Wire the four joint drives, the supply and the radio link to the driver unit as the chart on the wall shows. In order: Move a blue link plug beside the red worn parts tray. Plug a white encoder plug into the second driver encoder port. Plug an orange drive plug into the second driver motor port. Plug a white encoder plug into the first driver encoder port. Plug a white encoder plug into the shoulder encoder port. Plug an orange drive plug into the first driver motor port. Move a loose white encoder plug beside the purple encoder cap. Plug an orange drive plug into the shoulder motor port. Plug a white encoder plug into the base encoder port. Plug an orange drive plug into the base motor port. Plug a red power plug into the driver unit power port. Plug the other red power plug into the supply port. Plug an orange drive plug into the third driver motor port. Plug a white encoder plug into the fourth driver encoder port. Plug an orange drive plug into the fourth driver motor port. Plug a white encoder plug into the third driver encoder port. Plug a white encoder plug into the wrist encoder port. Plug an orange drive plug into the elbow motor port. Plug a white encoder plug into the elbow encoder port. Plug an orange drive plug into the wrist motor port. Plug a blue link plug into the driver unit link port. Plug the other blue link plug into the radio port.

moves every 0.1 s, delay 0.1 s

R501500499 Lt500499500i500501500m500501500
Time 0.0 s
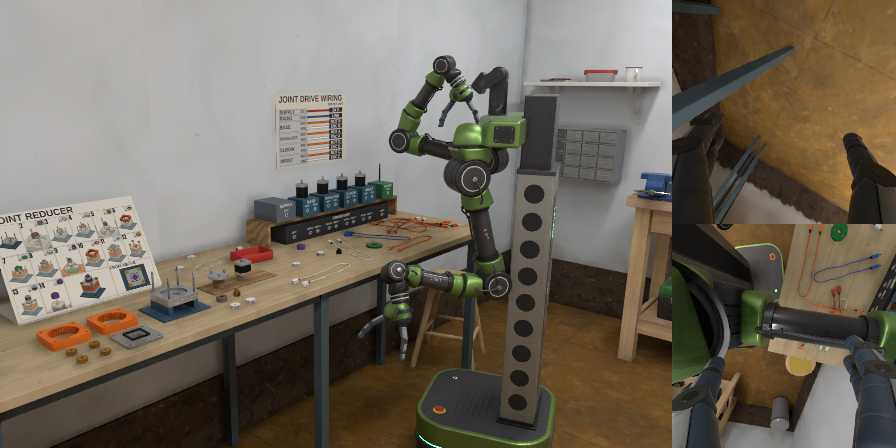C514 R624541844500600500408500540126t500425646i512574647m488574647e574560876 L539705692456588482584533457126t500575645i512426647m488426647e633663724

L495499499500502500500t500491500i500509500m500509500
L487497498500505500500t500488500i500512500m500512500
L474493492496509500500t500489500i500511500m500511500
L463488482491511500500t500489500i500511500m500511500
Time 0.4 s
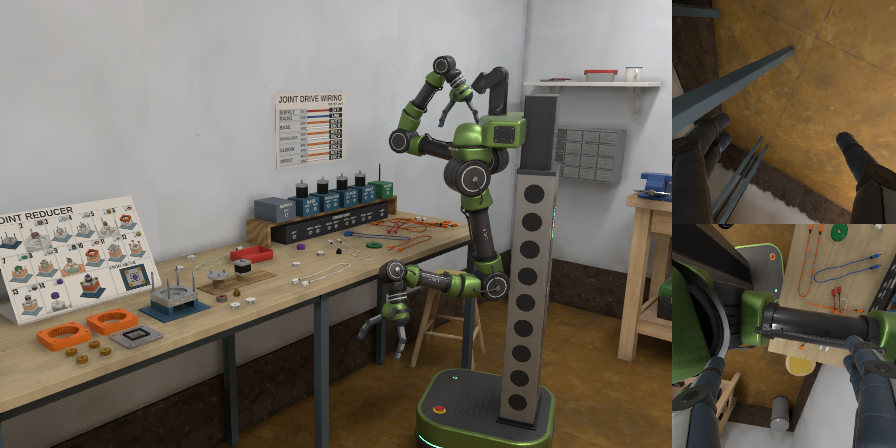C514 R624541844500600500408500540126t500425646i512574647m488574647e574561876 L535704692455588483582533454112t500566646i512436647m488436647e631664724

L456483474486511499500t500489500i500511500m500511500
L454479470483511499500t500489500i500511500m500511500
L454474471481510499500t500489500i500511500m500511500
L455469473481510499500t500489500i500511500m500511500
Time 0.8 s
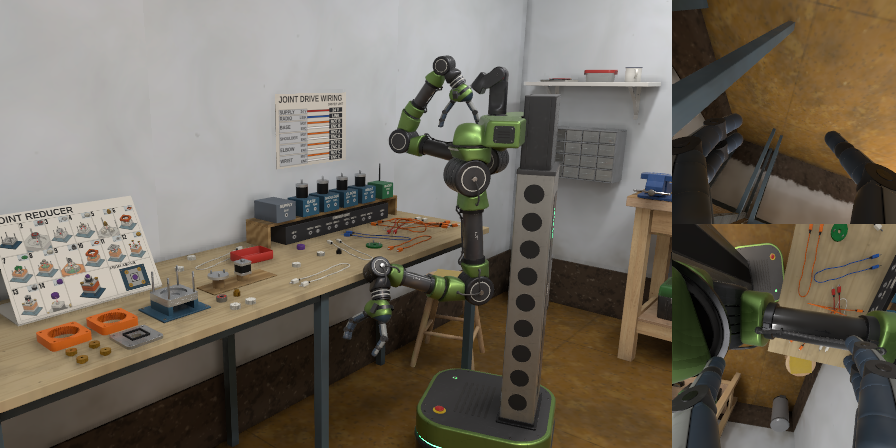C514 R624541844500600500408500540126t500425646i512574647m488574647e574561876 L519698683453585475575523437087t500553646i512449647m488449647e617667721

L457464476481511499500t500489500i500511500m500511500
L459461479482511498500t500489500i500511500m500511500
L460458484483512498500t500489500i500512500m500512500
L461455488483512499500t500488500i500512500m500512500
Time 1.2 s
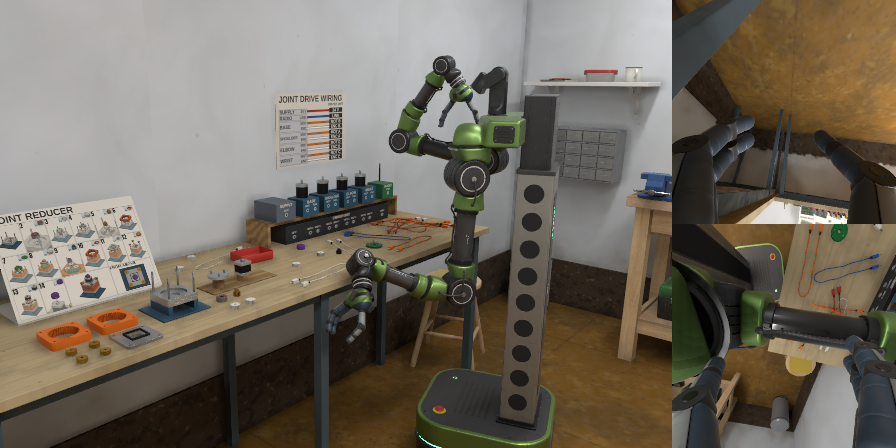C514 R624541844500600500408500540126t500425646i512574647m488574647e574561876 L503685674451579463565505424061t500540646i512461647m488461647e603667719

L463452494484514499500t500488500i500512500m500512500
L466451499485515499500t500487500i500513500m500513500
L470450506487517500500t500494498i500505499m500505499
L471446514489518502500t500479492i500517495m500512495
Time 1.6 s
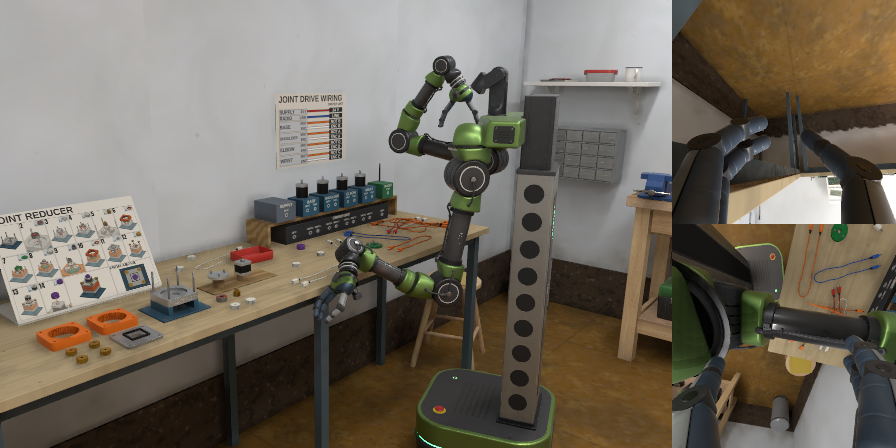C514 R624541843500600500408500540126t500425646i512574647m488574647e574560876 L491671671446573457550487415028t500525646i512476647m488484646e592666718

L472441525492519504500t500466483i500528489m500514492
L475449535494519503500t500500502i500501501m500479505
L480457539496518502500t500512506i500483506m500473508
R498501504 L487467538497517501500i500472509m500479507
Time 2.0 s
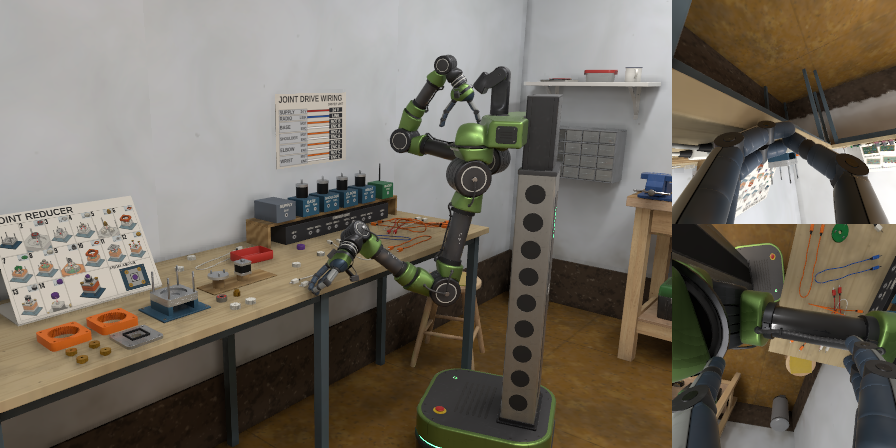C514 R625541843500600500408500540126t500425646i512574647m488574647e574561875 L484651678432565467526479406000t500510641i512499640m488491643e589666718

L497470534498518503500m500494502
L506470532499519505500i500495501m500501500
L509473529500518505500i500502499
L508479525500515504500m500502500
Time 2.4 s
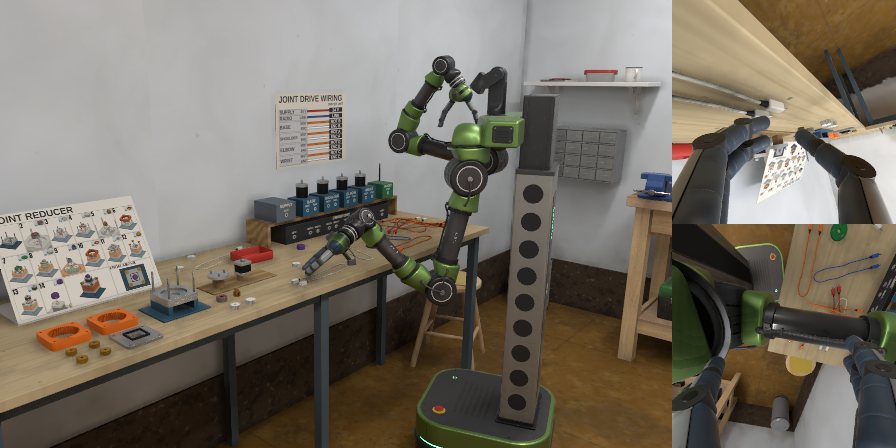C514 R624541844500600500408500540126t500425646i512574647m488574647e575560876 L482640692424562482505477403026t500521645i512477648m488478647e588666720

L505487518500510503500m500501500
hold
L501498503
hold
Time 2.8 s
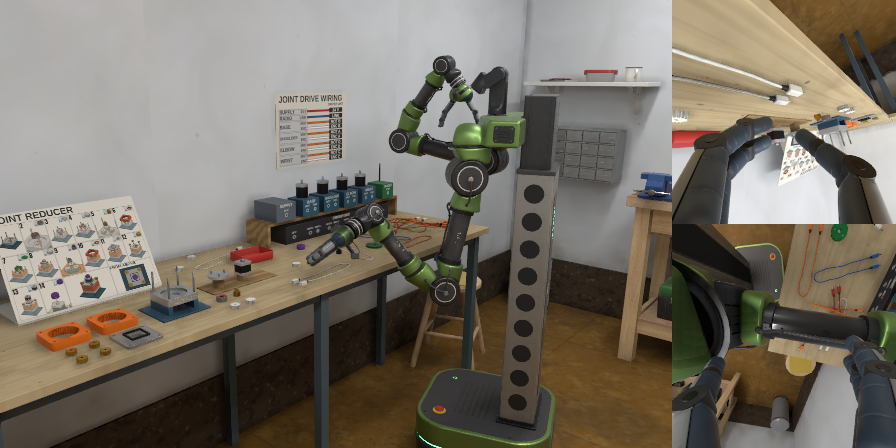C514 R624541844500600500408500540126t500425646i512574647m488574647e574560876 L483636698420560490494477403024t500521645i512479647m488480647e591666720

hold
hold
hold
L501499499
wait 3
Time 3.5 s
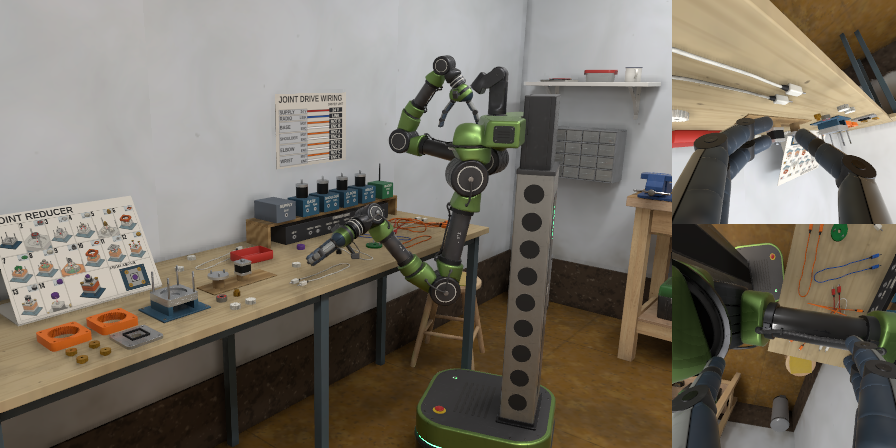C514 R624541844500600500408500540126t500425646i512574647m488574647e574560876 L483636698420560491494477403024t500521645i512479647m488480647e591666720

R501498499 L501497500
R501494499e499495499 L501493500e500494500
R501488500e499489500 L501487500e500488500
R502481500e500483500 L501481499e501481500
R502476500e500478500 L501476499e499477500
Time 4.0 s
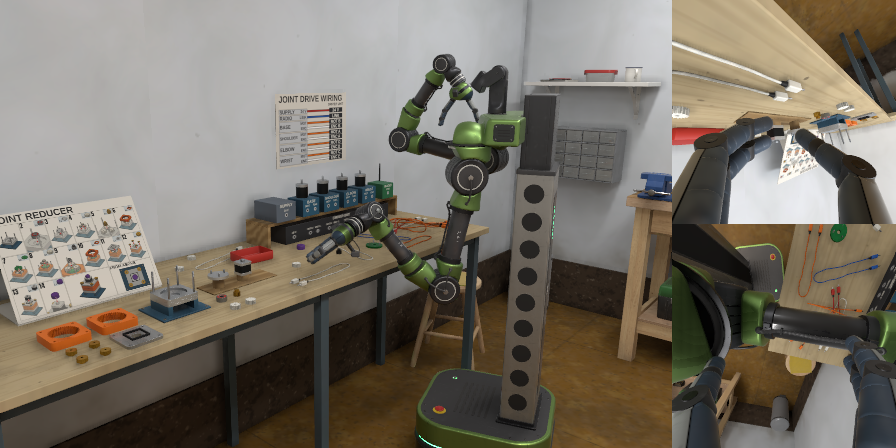C514 R624540844500600500408500540126t500425646i512574647m488574647e574558876 L483634698420560490494477403024t500521645i512479647m488480647e591664720

R502471499e500472499 L501470499e496475500
R501469499e500471499 L501469500e495474500
R501471499e500473499 L501471500e497475500
R501474500e500475499 L501474500e499475500
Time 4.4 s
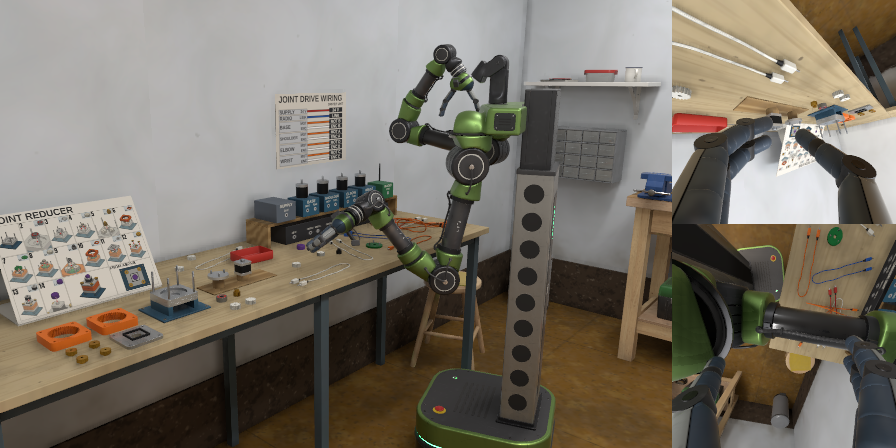C514 R624531844500600500408500540126t500425646i512574647m488574647e575549876 L483625698420560490494477403024t500521645i512479647m488480647e590656720

R501475500e499477500 L501475500e500475500
R501475500e499476500 L501474499e500475500
R501474499e499476499 L501474499e499475500
R502476499e499477499 L501475499e500475500
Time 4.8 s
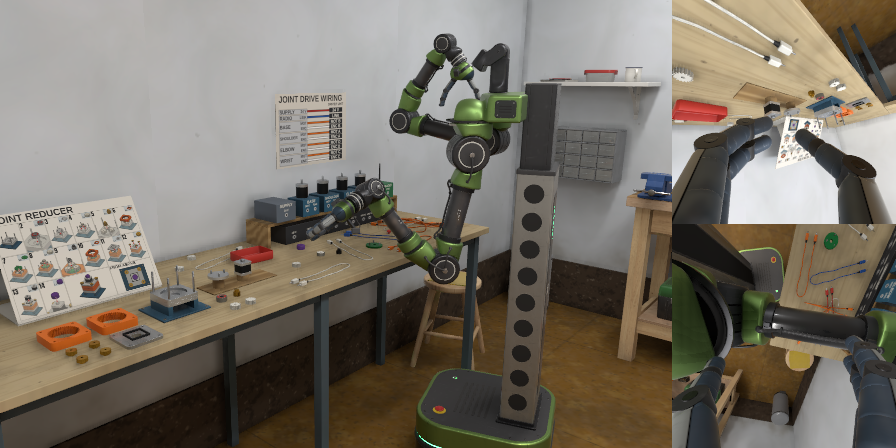C514 R624520844500600500408500540126t500425646i512574647m488574647e575539876 L483614698420560491494477403024t500521645i512479647m488480647e589646720

R502475499e499477500 L501475500e500475500
R501475500e500477500 L501475500e500475500
R501475500e500477500 L501475500e500475500
R501476500e499477500 L501476500e500475500
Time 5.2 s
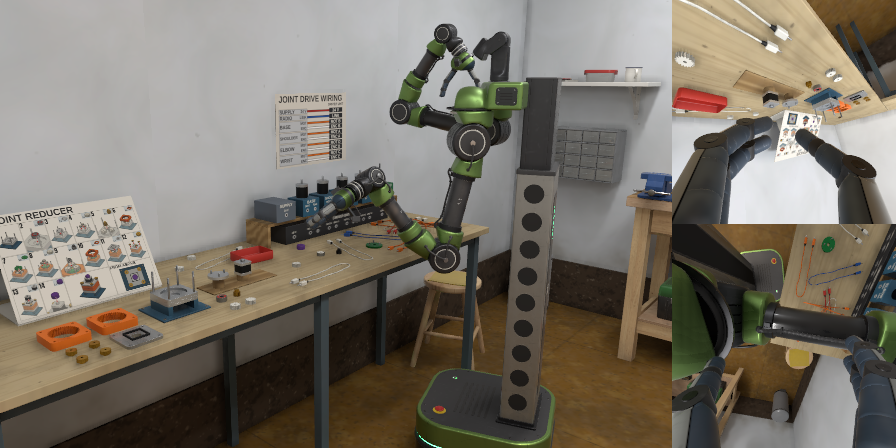C514 R624511844500600500408500540126t500425646i512574647m488574647e575530876 L483605698420560491494477403024t500521645i512479647m488480647e589637720

R502476499e499477500 L501475500e500475500
R502474499e499476499 L501474499e499475500
R502474499e499476499 L501474499e499475500
R501475500e499476499 L501475499e500475500
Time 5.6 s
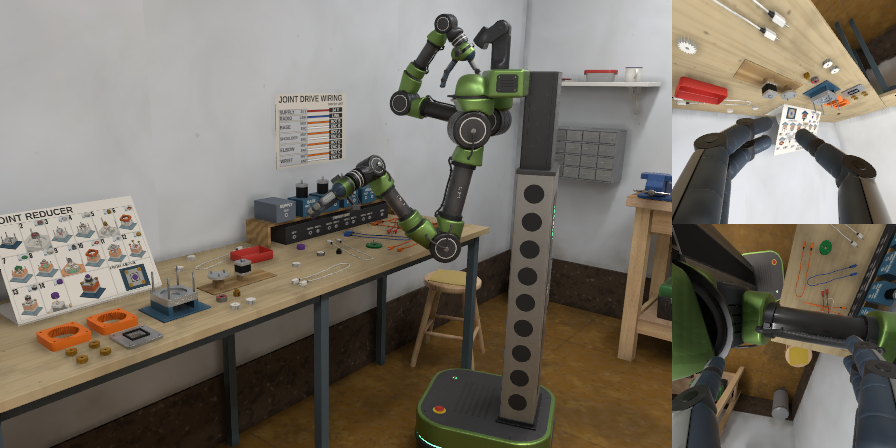C514 R624502844500600500408500540126t500425646i512574647m488574647e575521876 L483596698420560491494477403024t500521645i512479647m488480647e589628720

R501478500e499479500 L501477500e502475500
R501482500e499484500 L501482500e505477500
R502489499 L501488500e504484500
hold
